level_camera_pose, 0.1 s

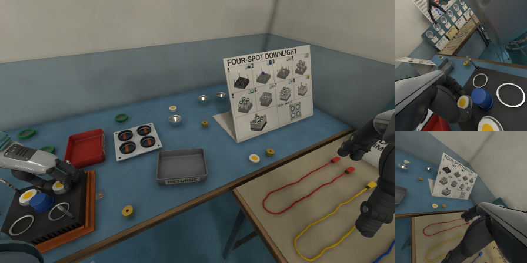R 208 189 116, 0 100 0, 46 0 89, 96, tips 15 -12 123, 21 106 124, 4 106 125. L -358 380 222, 0 100 0, -99 0 -12, 30, tips 15 -24 124, 21 -69 125, 4 -70 125. Base. Camera 439, 0 66 75, 100 0 0
R552547279500600500546500589096t500500500i500500500m500500500 L410595305500600500401500488030t500500500i500500500m500500500 B500500500

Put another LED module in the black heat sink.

L410595305500600500401500488038t500505500i500495500m500495501
